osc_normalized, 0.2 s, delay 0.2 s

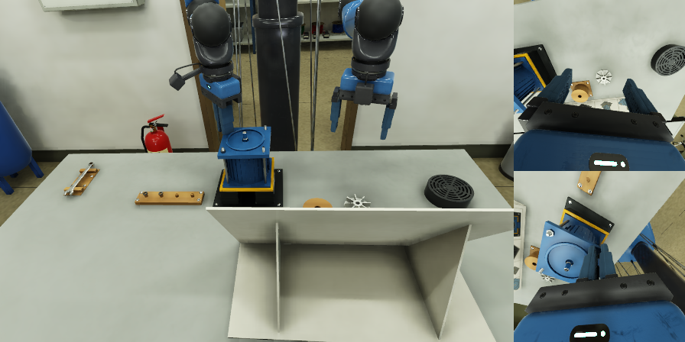R 428 -129 164, 0 0 -100, -79 -61 0, 9. L 459 171 169, 0 0 -100, 34 94 0, 94. Camera 1042 -4 525, -78 -7 -63, -5 100 -6

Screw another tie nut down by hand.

[-0.009, -0.003, 0.000, 0.001, -0.001, -0.282, 0.84, 0.000, 0.000, 0.000, 0.000, 0.000, 0.000, -1.00]
